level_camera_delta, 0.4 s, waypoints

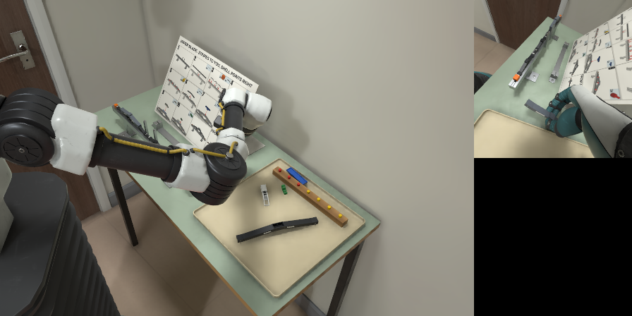R -32 825 863, -4 95 -32, -55 24 80, 8, tips 15 35 124, 24 59 125, 7 58 126, -10 41 57, -22 41 51. Base. Camera 916, 0 68 73, 100 0 0

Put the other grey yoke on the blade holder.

R414468526478548481492t501513496i499494498m499493497r500503498l500500500 B500500500
